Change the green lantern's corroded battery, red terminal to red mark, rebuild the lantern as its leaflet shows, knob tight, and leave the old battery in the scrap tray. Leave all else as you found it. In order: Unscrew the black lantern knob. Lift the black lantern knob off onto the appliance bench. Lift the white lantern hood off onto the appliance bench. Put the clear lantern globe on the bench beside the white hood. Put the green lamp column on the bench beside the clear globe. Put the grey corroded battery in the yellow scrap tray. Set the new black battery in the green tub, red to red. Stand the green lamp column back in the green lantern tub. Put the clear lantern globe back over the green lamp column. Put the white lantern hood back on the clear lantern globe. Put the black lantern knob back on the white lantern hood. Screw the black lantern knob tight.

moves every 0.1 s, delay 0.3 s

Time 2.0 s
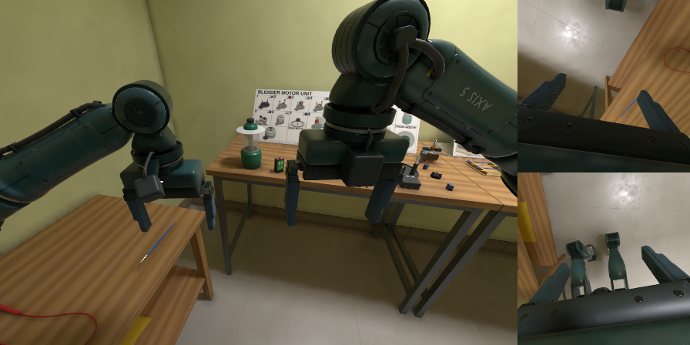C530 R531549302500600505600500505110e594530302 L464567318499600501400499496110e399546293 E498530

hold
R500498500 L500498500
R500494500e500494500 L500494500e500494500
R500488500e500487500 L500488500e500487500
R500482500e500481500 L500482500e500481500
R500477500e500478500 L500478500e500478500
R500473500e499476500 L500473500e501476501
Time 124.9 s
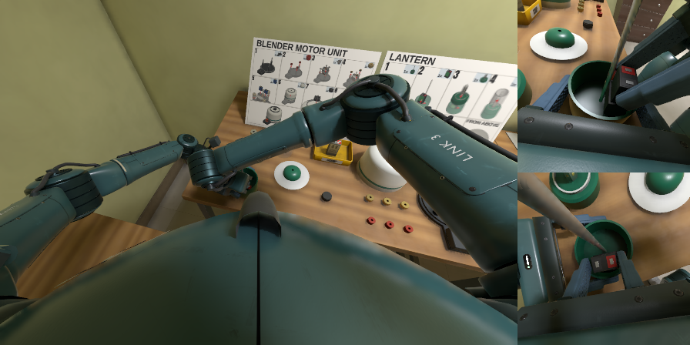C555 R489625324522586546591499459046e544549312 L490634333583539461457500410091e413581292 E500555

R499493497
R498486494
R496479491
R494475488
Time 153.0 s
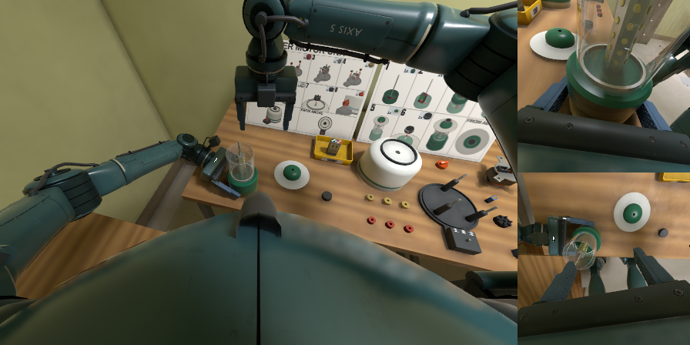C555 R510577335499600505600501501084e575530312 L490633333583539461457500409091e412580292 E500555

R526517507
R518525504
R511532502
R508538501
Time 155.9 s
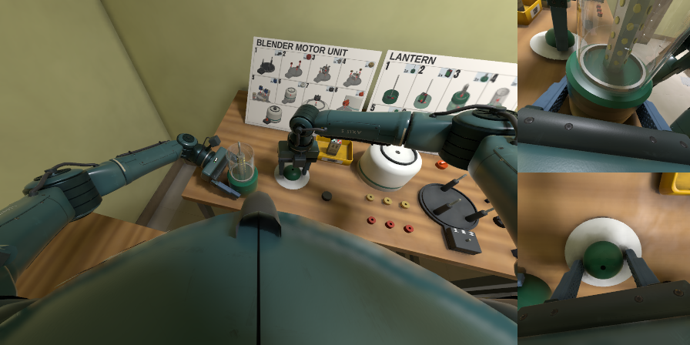C555 R533633341500600504600500501065e589557304 L490633333583539461457500409091e412580292 E500555

hold
R500500500500500500495
hold
hold
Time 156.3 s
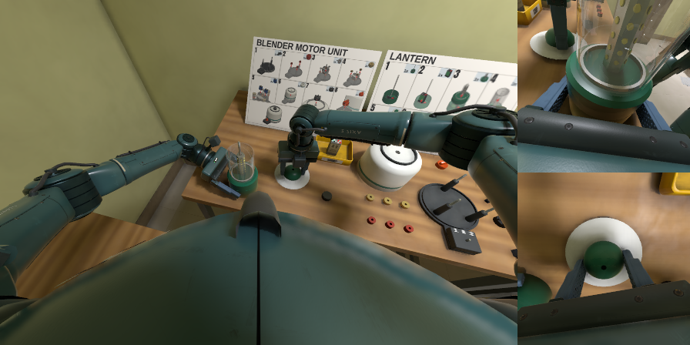C555 R533633341500600504600500501057e589557304 L490633333583539461457500409091e412580292 E500555

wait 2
R500493500
R501485500
R501477501
R500473501e505483502
R498470500
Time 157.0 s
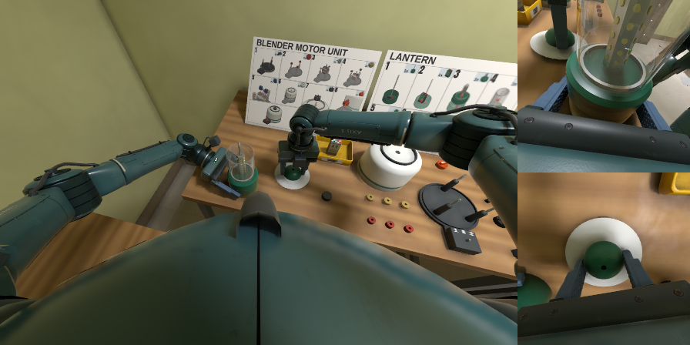C555 R533632341500600504600500501056e589557304 L490633333583539461457500409091e412580292 E500555

R496469499
R495466499
R494462499
R494458499
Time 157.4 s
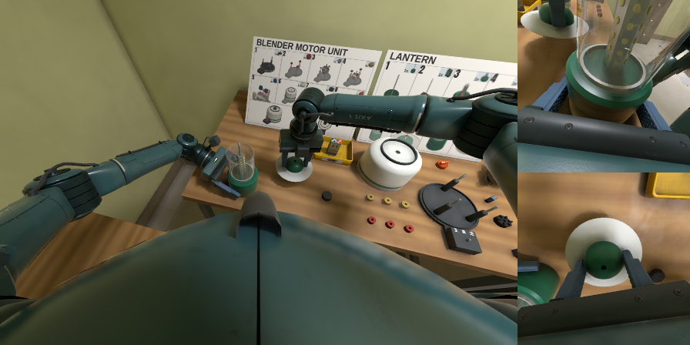C555 R533621342500600505600500501056e591550305 L490633333583539461457500409091e412580292 E500555

R493456498
R492456499
R490456499
R490458499
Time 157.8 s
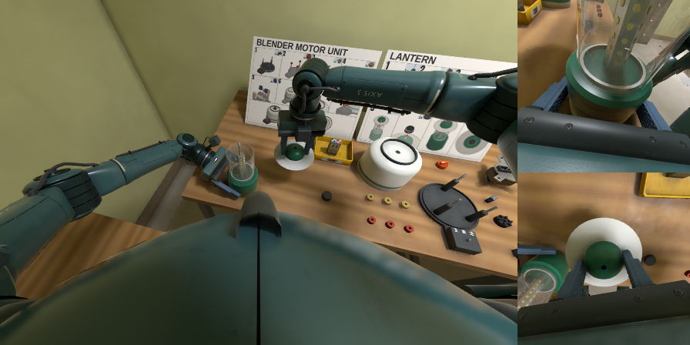C555 R531604341500600505600500501056e591543306 L490633333583539461457500409091e412580292 E500555

R490461499
R487469497
R481479494
R476489492
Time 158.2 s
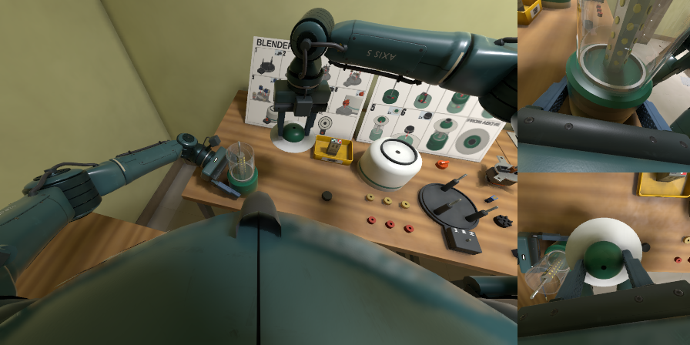C555 R527585341500600505600500501056e589534308 L490633333583539461457500409091e412580292 E500555

R472495492
R471497493
R471497493
R471498492
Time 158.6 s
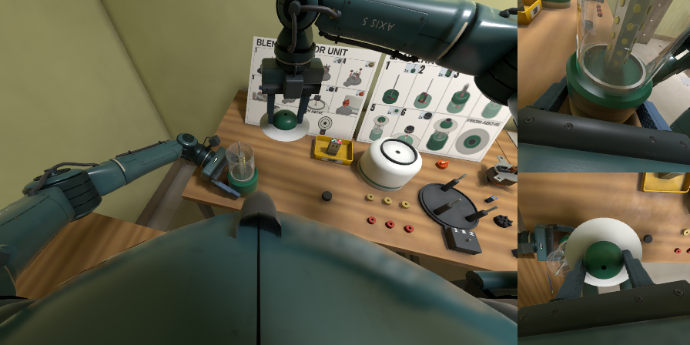C555 R520576339500600504600500501056e583530310 L490633333583539461457500409091e412580292 E500555

R470498491
R470498491
R472499491
R479503494
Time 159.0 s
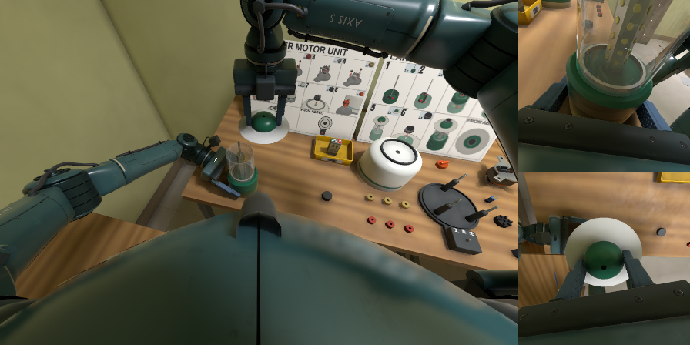C555 R508574335500600504600500501056e572529312 L490633333583539461457500410091e412580292 E500555

R487507497
R494511499
R498513500
R500511500
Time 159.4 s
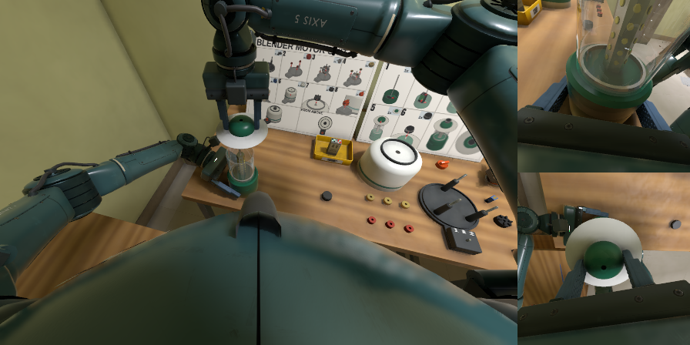C555 R495574331500600504600500501056e562528314 L490633333583539461457500410091e412580292 E500555

R500507500
hold
hold
hold
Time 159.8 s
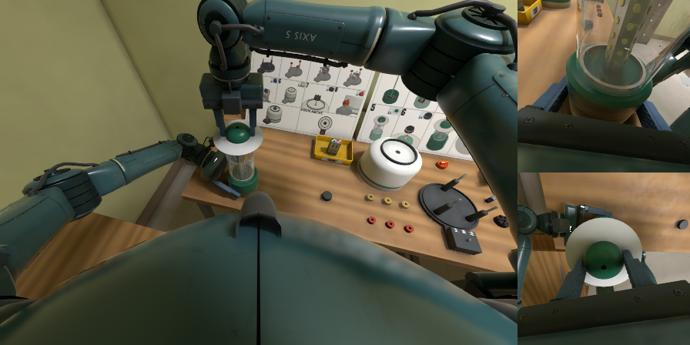C555 R493579331500600504600500501056e561531314 L490633333583539461457500410091e412580292 E500555

R500501499
R500502498
R500503499
R499504500
R499505499
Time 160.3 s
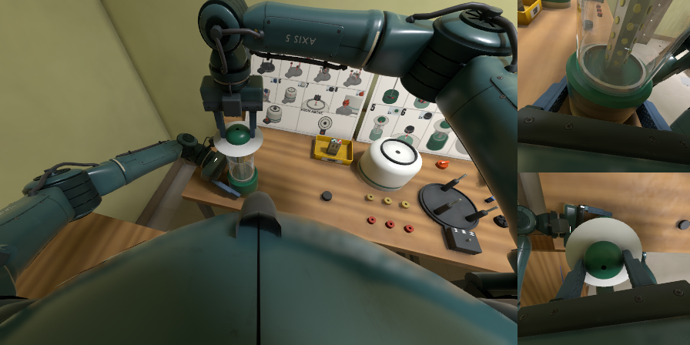C555 R493580331500600504600500501056e561531314 L490633333583539461457500410091e412580292 E500555

R500505499
R500506499
R500505500
R500503500
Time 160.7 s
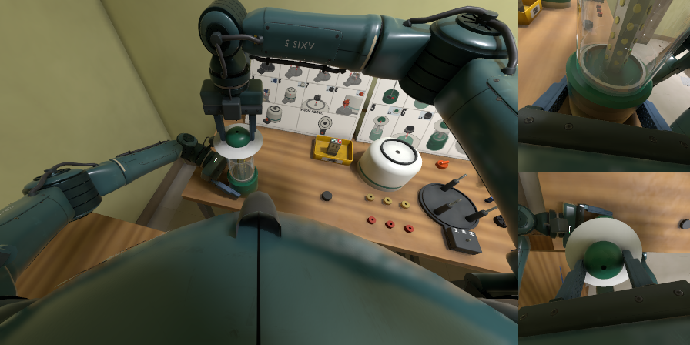C555 R493582331500600504600500501056e561532314 L490633333583539461457500409091e412580292 E500555

hold
hold
hold
R501500500
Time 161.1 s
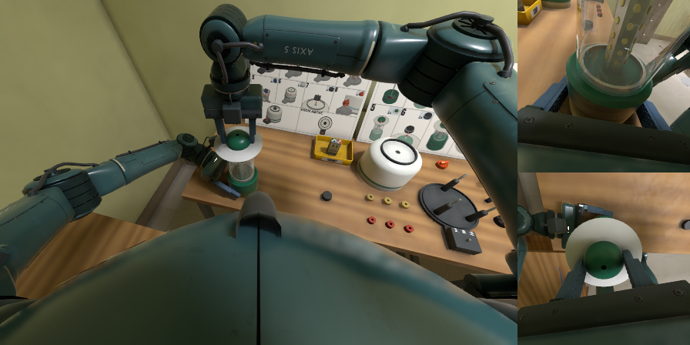C555 R493584330500600504600500501056e561533314 L490633333583539461457500409091e412580292 E500555

R501500501
R501501502
R500502501
R500503500
R500502500
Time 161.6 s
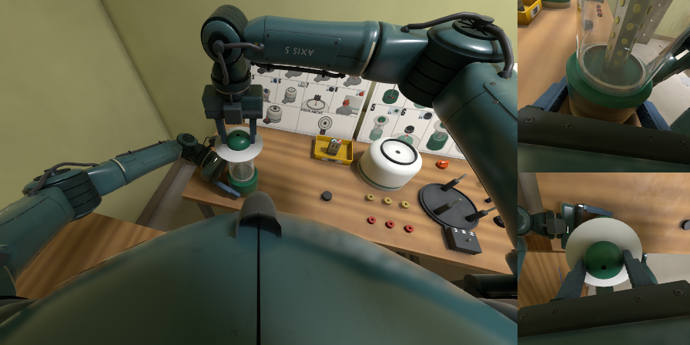C555 R493584331500600504600500501056e561533314 L490633333583539461457500409091e412580292 E500555

R500501500
hold
hold
R500502500
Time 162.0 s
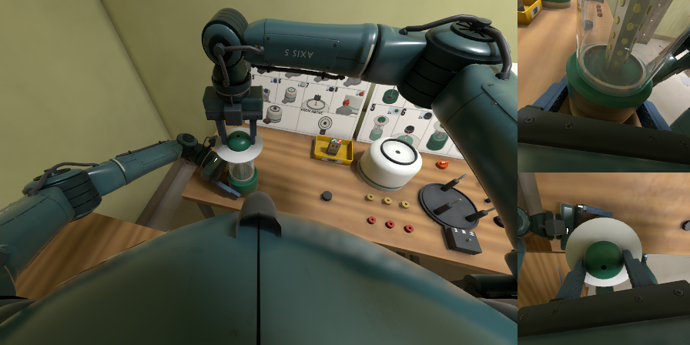C555 R493585331500600504600500501056e561534314 L490633333583539461457500409091e412580292 E500555

R500504500
R500506500
R500506501
hold
hold
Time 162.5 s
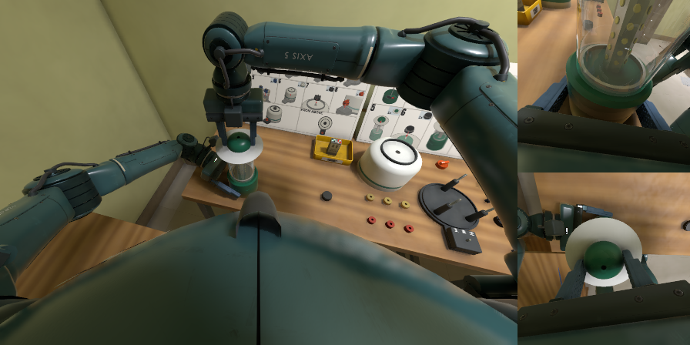C555 R493586331500600504600500501056e561534314 L490633333583539461457500409091e412580292 E500555

hold
R500502500
R500504500
R500505500
R500504500
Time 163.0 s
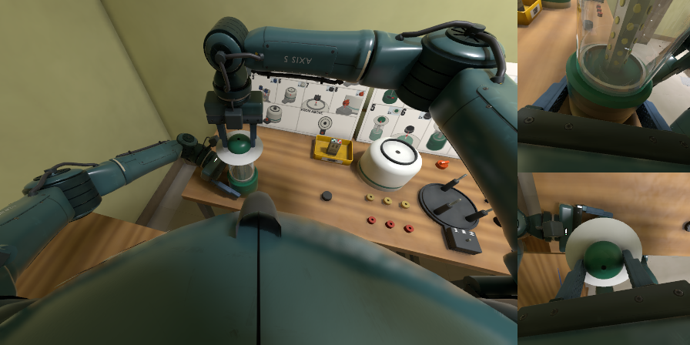C555 R493587331500600504600500501056e561535314 L490633333583539461457500409091e412580292 E500555

R501504500
R501505500
hold
R500501500
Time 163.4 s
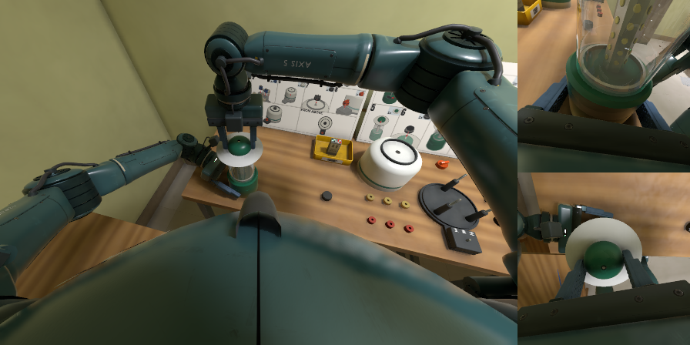C555 R493589331500600504600500501056e561536314 L490633333583539461457500409091e412580292 E500555

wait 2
R499500500
R499501500
R499502500
R500503499
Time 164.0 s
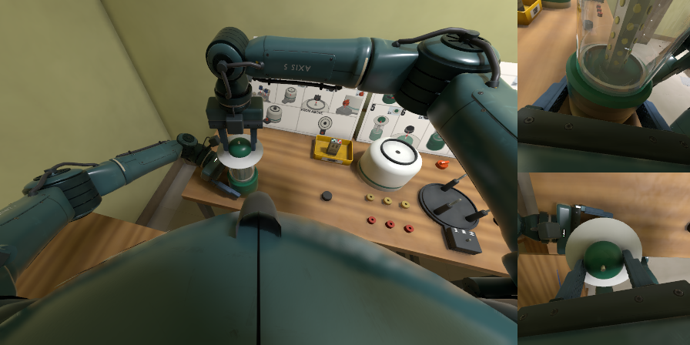C555 R493591331500600504600500501056e561537314 L490633333583539461457500409091e412580292 E500555

R500504499
R500505500
R500504500
R500503500
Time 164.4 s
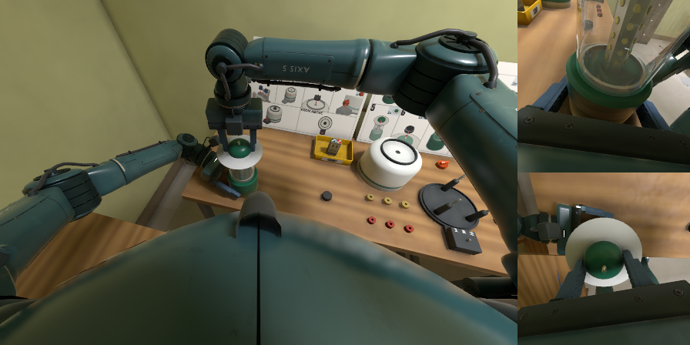C555 R493591331500600504600500501056e561537314 L490633333583539461457500409091e412580292 E500555

hold
hold
R500501500
R500500500500500500522
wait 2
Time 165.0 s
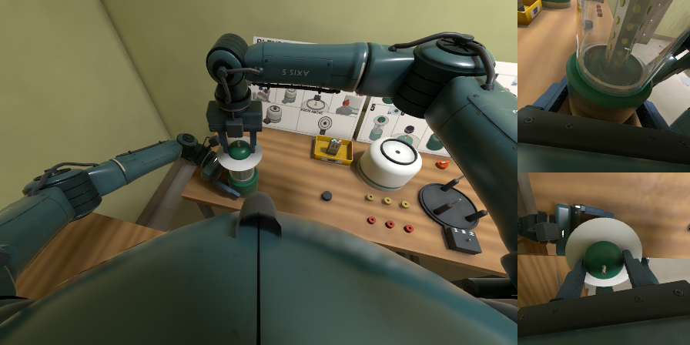C555 R493593331500600504600500501056e561538314 L490633333583539461457500409091e412580292 E500555

hold
hold
hold
hold
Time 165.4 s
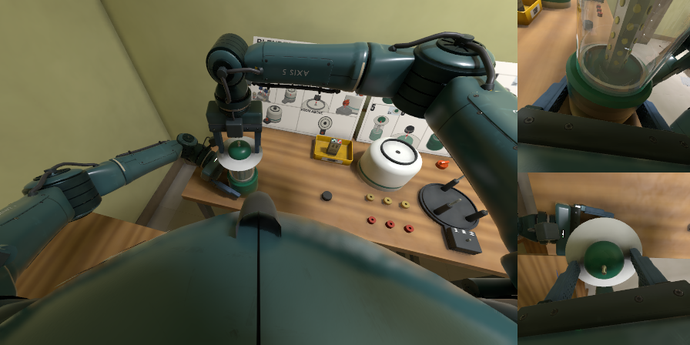C555 R493593331500600504600500501078e561538314 L490633333583539461457500409091e412580292 E500555

hold
R500494500
R500487499
R500481499
R500478499
R501476500
R503476500500499500497
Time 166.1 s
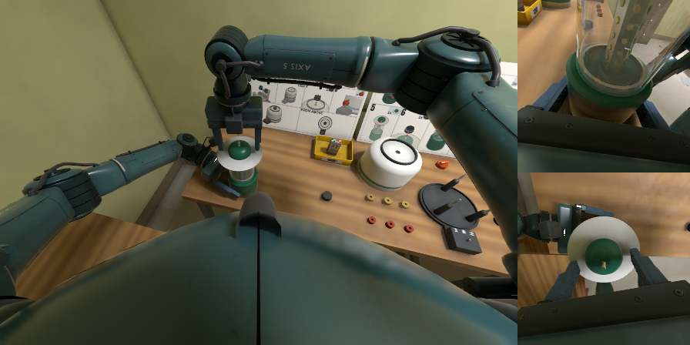C555 R493589331500600504600500501078e561536314 L490633333583539461457500409091e412580292 E500555

R508480500
R514486500500498500496e513488498
R523493498500496500500e523494497
R531498496500495500495e529498496
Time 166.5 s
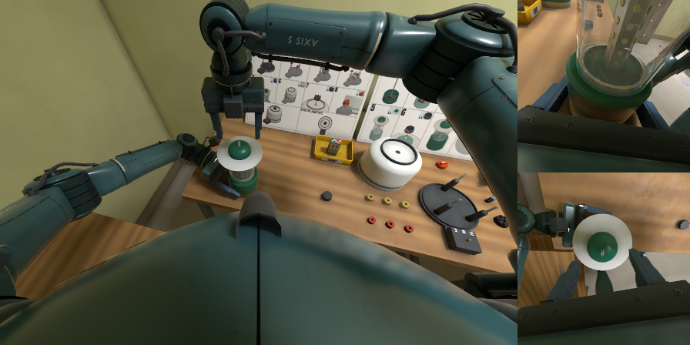C555 R494580331500600505600500501075e562531314 L490633333583539461457500409091e412580292 E500555

R536501493500495500500e534502494
R538502493500495500495
R538505495500495500500
R536509497499494499497
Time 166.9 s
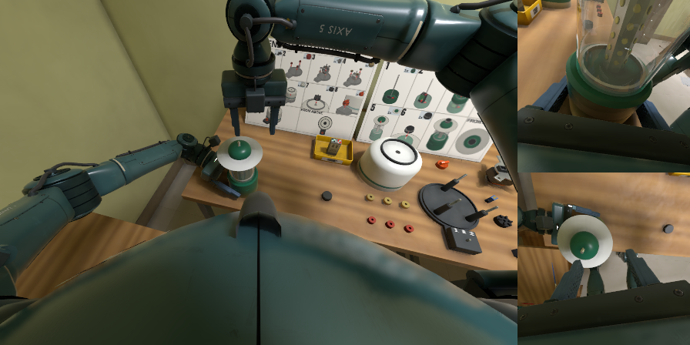C555 R503576330499600505600501506066e571529313 L490633333583539461457500409091e412580292 E500555

R534517496499495499500
R533525494500495500500
R532531493500495500500
R530533493500495499497
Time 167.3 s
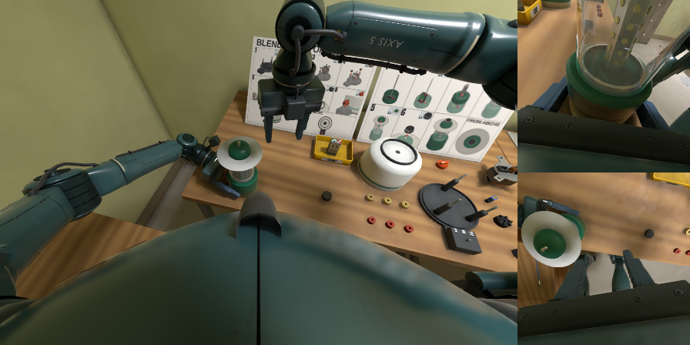C555 R519578328499600505599501515058e587531308 L490633333583539461457500409091e412580292 E500555

R528533494500496500500
R529533494500496500500
R529532495500495500500
R528531495500495500496
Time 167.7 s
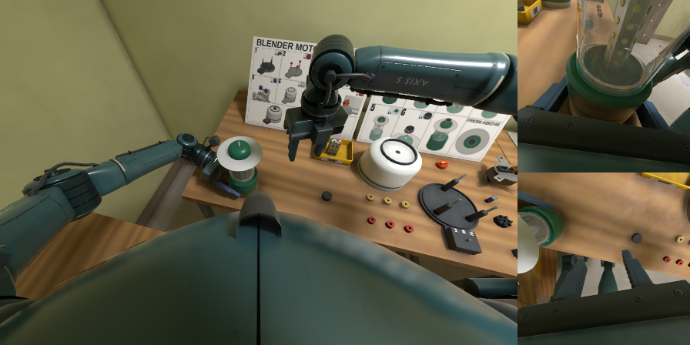C555 R534593325499600505597500523055e599537302 L490633333583539461458500409091e412580292 E500555

R528531495500495500500
R528531494500495499500
R525529495500496499500
R521527496500497500500
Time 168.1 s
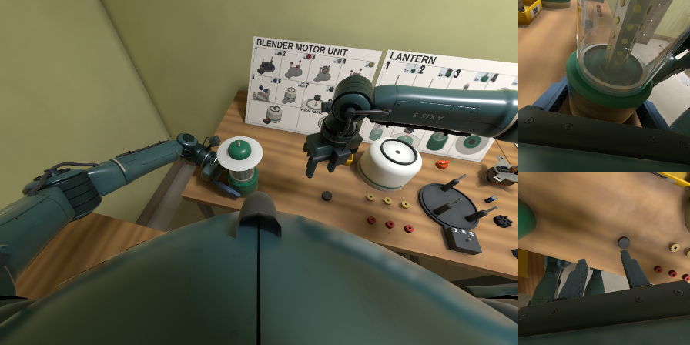C555 R547607323498600505596501530051e609543294 L490633333583539461458500409091e412580292 E500555

R514525498e506505492
R508523500
R502522501
R499522500
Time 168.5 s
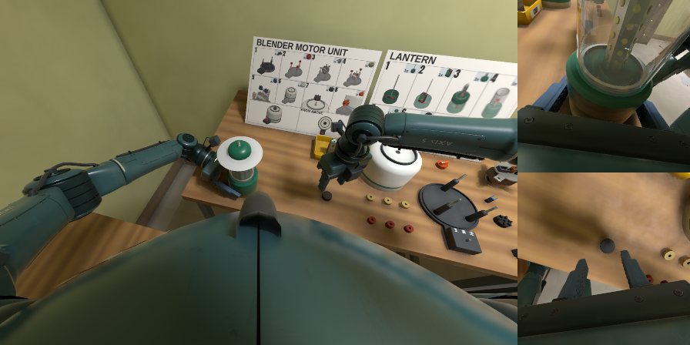C555 R557619322498600504594500535051e615548287 L490633333583539461458500409091e412580292 E500555

R499522500
R500520500
R500515500
R499509500
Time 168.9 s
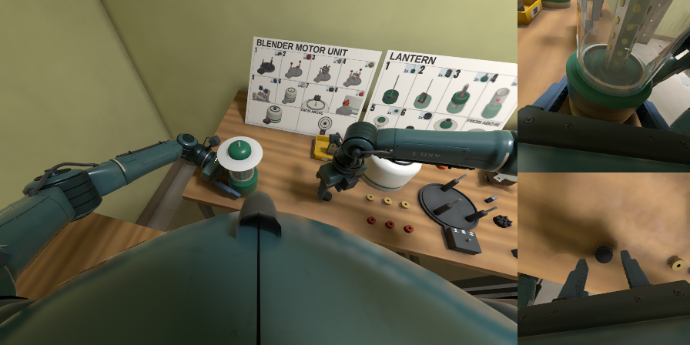C555 R558628322498600504594500535051e615551287 L490633333583539461458500409091e412580292 E500555

R500505500
hold
hold
hold
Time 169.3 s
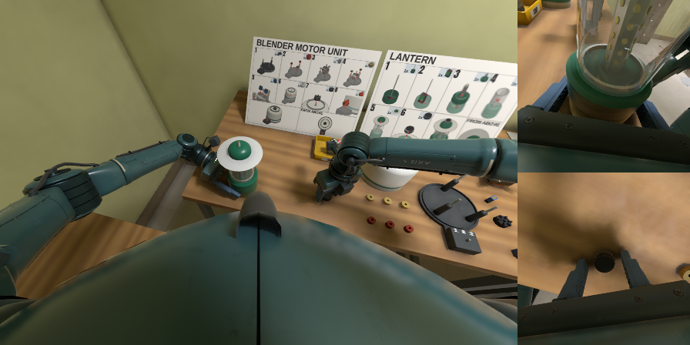C555 R558635322498600504594500535051e614554287 L490633333583539461458500409091e412580292 E500555

R500500500500499500491
R501501499500499500460
R501501499500500500460
R500500499500500500460
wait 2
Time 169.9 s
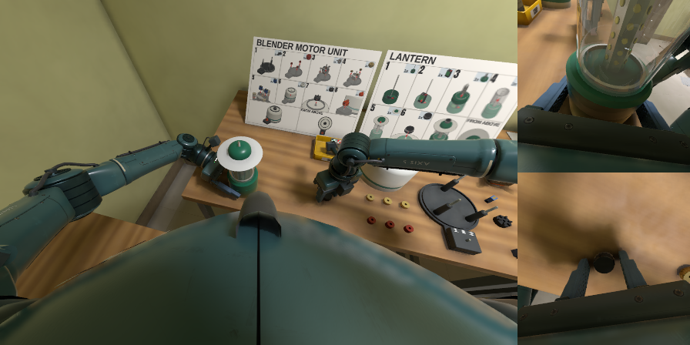C555 R558635322498600504593500536041e614554287 L490633333583539461458500409091e412580292 E500555

hold
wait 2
R500492500
R500482500
R500474500
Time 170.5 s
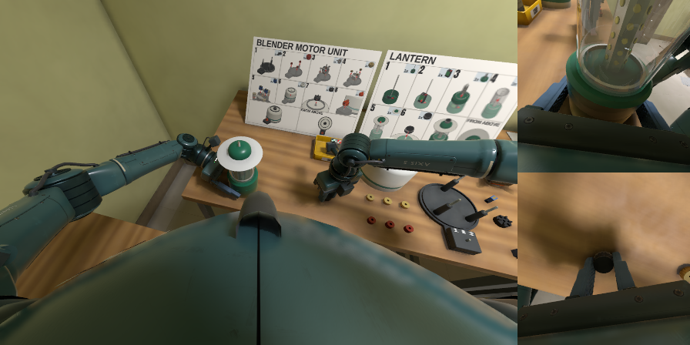C555 R558635321498600504593500536028e614554287 L490633333583539461457500409091e412580292 E500555

R499469500
R497467501500499500500
R493466502500498500500
R486467504499495500500
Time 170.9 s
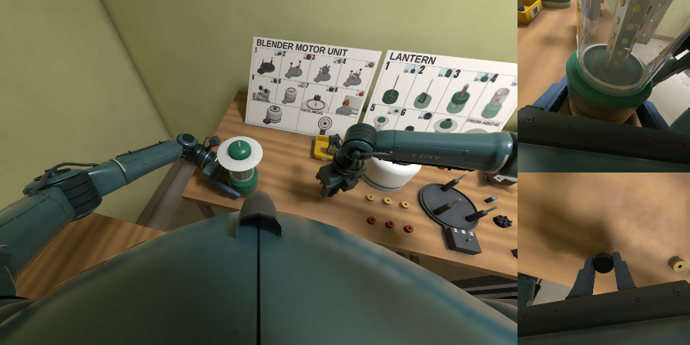C555 R558627322498600505593500536028e615552286 L490633333583539461457500409091e412580292 E500555

R479467507499491500500
R475467506500490500500e483486519
R473466505500490500500e482484519
R471466504500490500500e479483520
